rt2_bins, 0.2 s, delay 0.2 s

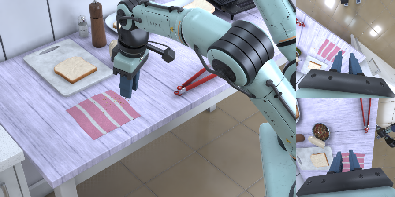R 385 -383 191, 0 -10 -99, -78 63 -7, 24. L 374 -98 217, 13 -8 -99, 33 94 -3, 24. Camera 208 815 921, 10 -78 -62, -99 -11 -3

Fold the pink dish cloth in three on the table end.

0 144 133 113 122 132 191 191 130 99 108 126 118 105 190
